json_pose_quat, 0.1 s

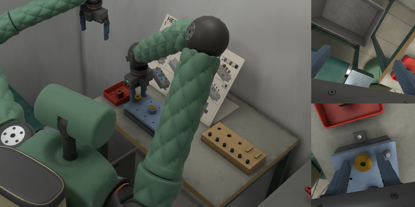R 591 128 72, 0 1 -100, 96 -27 0, 45. L 719 439 183, 1 0 -100, 0 -100 0, 110. Camera -594 -631 1283, 65 37 -66, 54 -84 6
{"right": {"position": [0.591, 0.128, 0.072], "rotation": [0.002, -0.797, -0.604, -0.002], "gripper": 0.045}, "left": {"position": [0.719, 0.439, 0.183], "rotation": [0.000, 1.000, 0.000, 0.003], "gripper": 0.110}}

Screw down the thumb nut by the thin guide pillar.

{"right": {"position": [0.591, 0.127, 0.072], "rotation": [0.005, -0.706, -0.708, -0.005]}, "left": {"position": [0.720, 0.439, 0.183]}}
